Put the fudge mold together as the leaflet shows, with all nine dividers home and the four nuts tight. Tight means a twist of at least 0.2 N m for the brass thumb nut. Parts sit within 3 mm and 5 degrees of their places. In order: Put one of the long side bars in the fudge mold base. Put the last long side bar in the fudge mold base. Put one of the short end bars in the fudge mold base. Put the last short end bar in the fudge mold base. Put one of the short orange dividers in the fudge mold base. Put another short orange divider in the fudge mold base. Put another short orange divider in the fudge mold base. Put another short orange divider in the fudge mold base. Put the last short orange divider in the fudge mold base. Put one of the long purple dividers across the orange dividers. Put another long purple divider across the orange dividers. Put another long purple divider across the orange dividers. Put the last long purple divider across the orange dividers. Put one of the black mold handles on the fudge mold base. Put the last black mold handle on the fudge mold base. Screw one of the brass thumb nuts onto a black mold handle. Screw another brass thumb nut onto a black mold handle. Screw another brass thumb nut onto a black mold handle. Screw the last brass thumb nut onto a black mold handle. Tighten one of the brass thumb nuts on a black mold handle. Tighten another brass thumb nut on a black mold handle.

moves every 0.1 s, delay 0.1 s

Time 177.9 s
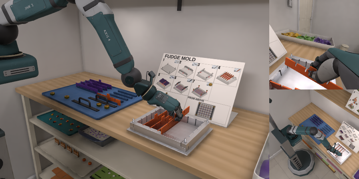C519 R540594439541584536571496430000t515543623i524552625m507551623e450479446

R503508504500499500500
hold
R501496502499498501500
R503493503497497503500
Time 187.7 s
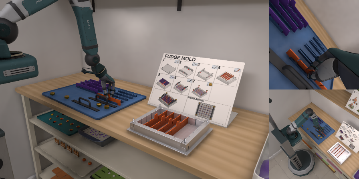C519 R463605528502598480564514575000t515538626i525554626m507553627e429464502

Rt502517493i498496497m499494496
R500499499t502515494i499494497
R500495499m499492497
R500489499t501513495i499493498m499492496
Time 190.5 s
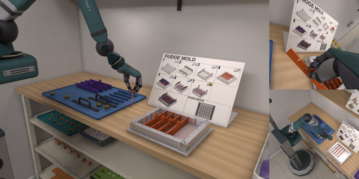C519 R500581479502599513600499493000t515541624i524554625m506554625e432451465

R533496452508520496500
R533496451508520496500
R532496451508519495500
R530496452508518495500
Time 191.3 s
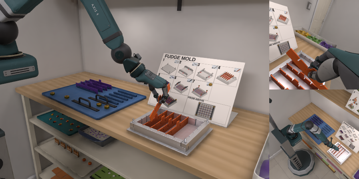C519 R528577442526592529581496442000t515541624i524554625m506554625e439460448

R527498460507514495500
R524500465506512495500i498493497m500493497
R516504476504508496500
R508507487
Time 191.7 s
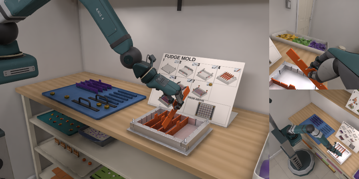C519 R539576427538587532569497427000t515541624i524554625m506554626e442466442

R503506495500501499500
hold
hold
hold
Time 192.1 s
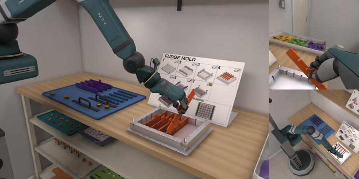C519 R540578425539586532567497426000t515541624i524554625m506554626e443468442

R498508499501501499500
R498517499501502498500
R501520502501501498500
R506517506
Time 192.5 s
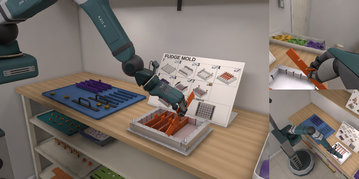C519 R540583425541585532566496425000t515541624i524554625m506554626e445472441

R509513510500499499500
R509511512500498500500
R510510512500498500500
R510511512500498500500
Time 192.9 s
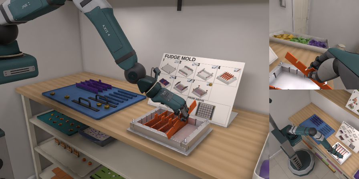C519 R543588429541585534568496427000t515541624i524554625m506553625e448477443

R509512511500498500500
R508514510500498499500
R506515508t501510497i498494498m500496498
R505514507500499500500
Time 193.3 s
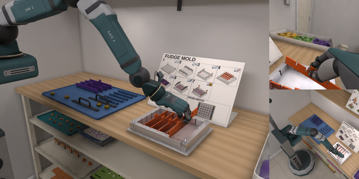C519 R547594433540585535570496429000t515543623i524553625m506551625e451483444

hold
R501502502
R501497502499498501500
R503494504497497503500
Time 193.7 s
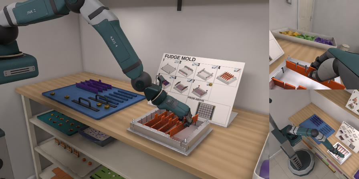C519 R548596434539585535571496429000t515542625i523553625m506552625e452485445

R505495505496494504500
R506498506495493505500
R504500504497495504500
hold
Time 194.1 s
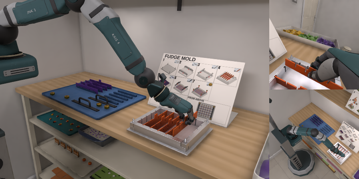C519 R550595436531589532576497436000t515541625i523554625m507553626e452485446

hold
hold
R501502500500500502500
R502504499500500503500
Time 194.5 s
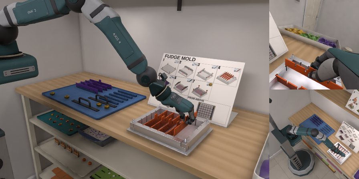C519 R550595436529590532577498436000t515541625i523554625m507553626e452485446

R501506499
R500506500500500501500
R500504500
hold
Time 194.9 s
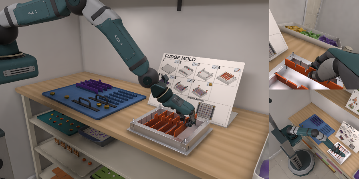C519 R550598436527590533577500436000t515541625i523554625m507553626e453487446

hold
hold
R499504500
R499508501
R500511501t500514495i499494497
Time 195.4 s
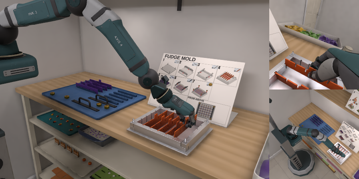C519 R550599436527590533577500436000t515541625i523554625m507554626e453488446

R501511501
R501509500
R500507500
hold
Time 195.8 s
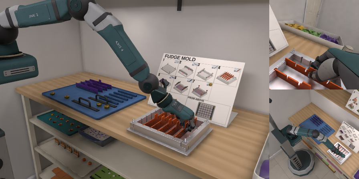C519 R550603436527590533577500436000t515541625i523554625m507554626e454492445

hold
R500500499
hold
R500500500
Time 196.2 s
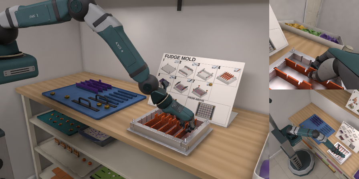C519 R550604436527590533577500436000t515541625i523554625m507554626e454492445

hold
Rt500507498i500497499m500497498
Rt500499500i500499500m500499500
R500499499t500498500i500502500m500502500
Rt500496500i500504500m500504500
R500500500t500494500i500507500m500506500
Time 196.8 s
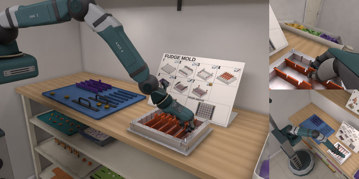C519 R550604436527590533577500436002t515538625i523555625m507555626e454492445

Rt500494499i500505500m500505500
Rt500497499i500502500
Rm500500499
hold
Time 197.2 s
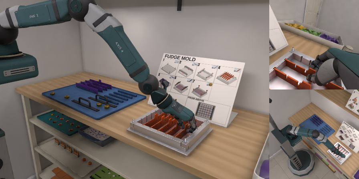C519 R550604436527590533577500436011t515534624i523560625m507559625e454492445

Rt500501500
R500496500
R500491500
R500484500
R500478500
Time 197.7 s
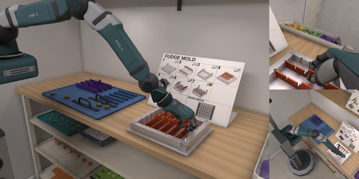C519 R550600436528590533577500436010t515534624i523560625m507559625e453489445

R500479501
R499489501500500501500
hold
hold
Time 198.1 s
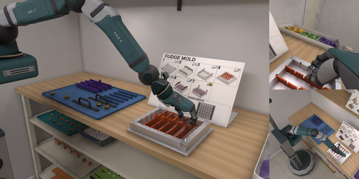C519 R550595436527591533577500436010t515534624i523560625m507559625e452485446

hold
R495495507500499500500
R490491516499497501500
R481491530498494501500
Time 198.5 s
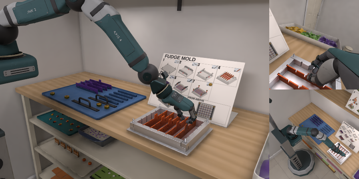C519 R548593439526591533578500438010t515534624i523560625m507559625e451482447

R474496542498491502500
R470499548498490502500
R469500548498489502500
R470501548498489502500
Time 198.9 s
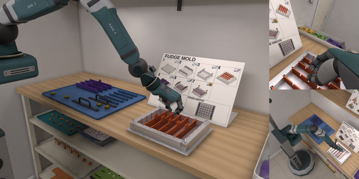C519 R536592457520592533586500449010t515534624i523560625m507559625e448473455

R471502548498489502500t500499500m500501500
R471502549498488502500
R471501550498488502500
R471499550498488502500
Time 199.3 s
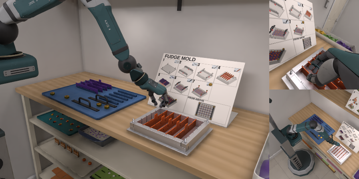C519 R524593476512594532593500464012t515533624i523560625m507560625e445468464

R471499549498487501500
R469499549497487501500
R467499549498487501500
R468499549498487502500
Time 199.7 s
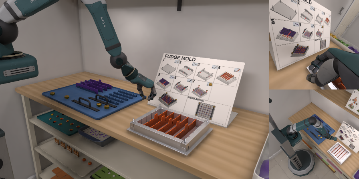C519 R510592496505595530598500482012t515533624i523560625m507560625e441464474

R469499549497486502500
R470500549497486501500
R471499549498486500500
R470500549498486501500
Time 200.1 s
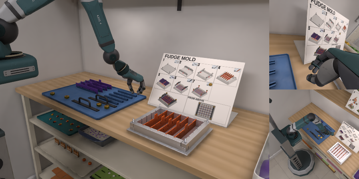C519 R498592515498596526600501502012t515533624i523560625m507560625e437461484

R470501549497485501500
R469501550497485500500
R468500550498485500500
R467501550498485501500
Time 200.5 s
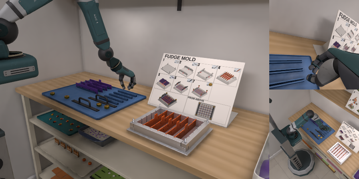C519 R485592535493597521597502523012t515533624i523560625m507560625e431461495

R467501550498485501500i500501500
R467501550498485500500
R468500549498485500500
R468499549498485500500
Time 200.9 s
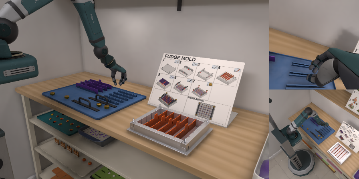C519 R472593554488598515590504544012t515533624i523561625m507560625e425461505

R469499549498485500500
R468499548498486499500
R467499547498486499500
R467500547498486500500
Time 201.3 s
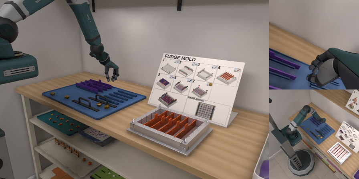C519 R459592573487599509579505561012t515533624i523561625m507560625e417463514

R468502546498487500500
R471503543498488499500
R475503537499490499500
R482504525500494500500
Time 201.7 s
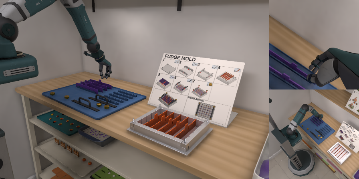C519 R448594591487599504567506574012t515533624i523561625m507560625e411468522

R489506513500497500500
R496505505
hold
R499500501
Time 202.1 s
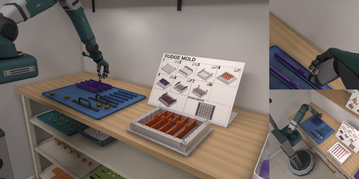C519 R445595594487599503565506576012t515533624i523561625m507560625e410470524

hold
R500501500
R500507501
R499514501
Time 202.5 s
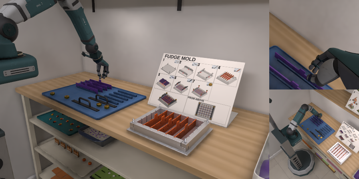C519 R445596594487599503565506576012t515533624i523561625m507560625e410471525

R499518501
R500517500
R500516500
R500514500t500504500i500496500m500496500
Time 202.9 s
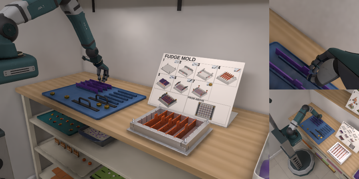C519 R445604595486599503565506576012t515533624i523561625m507560625e412476527

R500509500
R500504500t500504500m500496500
Rt500504500i500496500m500495500
R500499500t500504500i500496500
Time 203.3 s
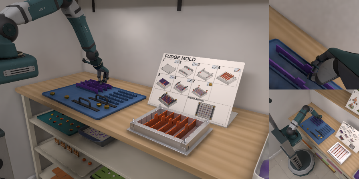C519 R444606595486599503565506576004t515538624i523557625m507556625e412478528

Rt500504500i500496500m500495500
Rt500499500i500495500m499500500
Rt501504499i500499500m499498499
Rt501509497i499498499m499496498
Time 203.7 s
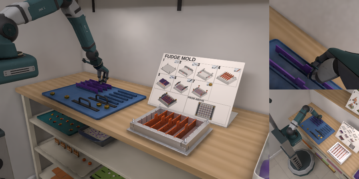C519 R445606595487599503565506576001t515537625i524553626m506554626e412478528

R500499500t502515495i499497498m500494497
R500493500i499495498
R500486500t501513495i499494497m499493496
R500479500m499493497
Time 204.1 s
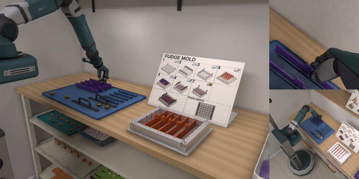C519 R445603595487599503565506576000t515540624i524554625m507554625e411476527

R500472500
R500467500
R500463499
R499462500
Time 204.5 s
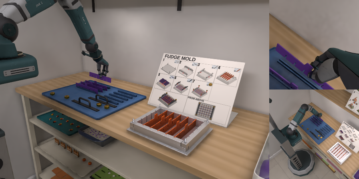C519 R445590595487599504565506576000t515540624i524554625m506553625e409466523

R499464500
R499478500
R500492500
R500499501
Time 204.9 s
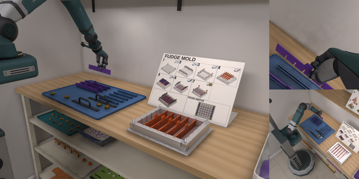C519 R444580595487599503565506576000t515540624i524554625m506553625e407460519

hold
R498499500500500500500
R494493500499501502500
R486488501498504506500
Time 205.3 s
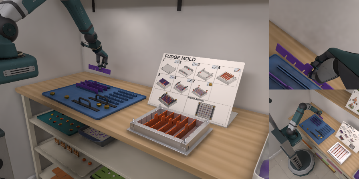C519 R443579595485599503565507576000t515540624i524554625m506553625e406459519

R471489500495509512500
R457494498493513516500
R450499499491515517500
R448503500489516516500
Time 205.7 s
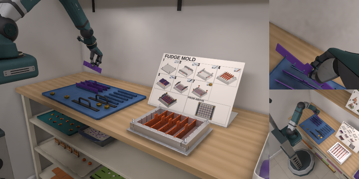C519 R427576594466594498573527562000t515540624i524554625m506553625e400456519

R447504501488516515500
R446503502487516513500
R446503501486516511500
R446503500485516509500
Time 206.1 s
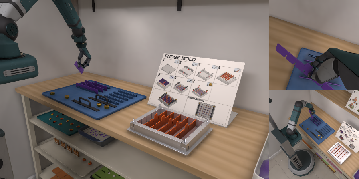C519 R404577594448585492578551537000t515540624i524554625m506553625e392457523

R446504499484515507500
R448504499484515504500
R458503499487512502500
R470501500491508501500
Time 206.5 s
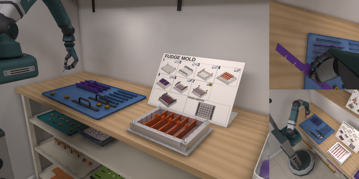C519 R383579594440579487579561508000t515540624i524554625m506553625e382461528

R485500500495504500500
hold
hold
hold
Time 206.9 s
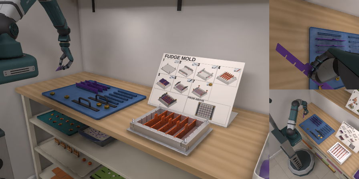C519 R379579594439578486579562502000t515540624i524554625m506553625e380462529

hold
hold
hold
R501499500
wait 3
B499500497
B495500490
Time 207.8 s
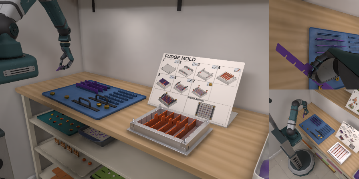C519 R379579594439578486579562503000t515540624i524554625m506553625e381462529

B489500478
R501500499 B482501466
B476501454
B472501445
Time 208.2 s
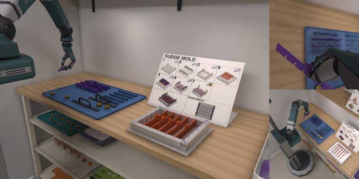C519 R387579588438578490579562497000t515540624i524554625m506553625e384462522

R500499499 B468502437
B464502429
R501499499 B461503424
B459503421
